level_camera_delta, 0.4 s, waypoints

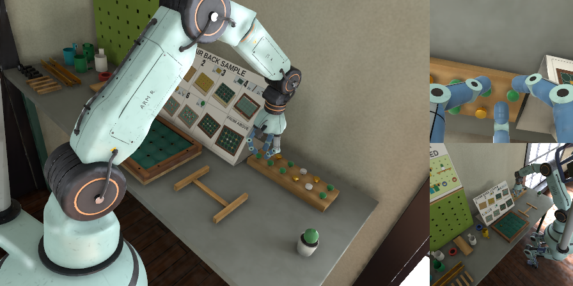R 219 583 779, -1 100 0, -49 0 87, 28, tips 0 -22 146, 19 11 146, -19 11 146. Base. Camera 678, 7 59 81, 99 -12 0

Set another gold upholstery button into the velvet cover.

R568516546501505499501i500500500m500500500 B500500500
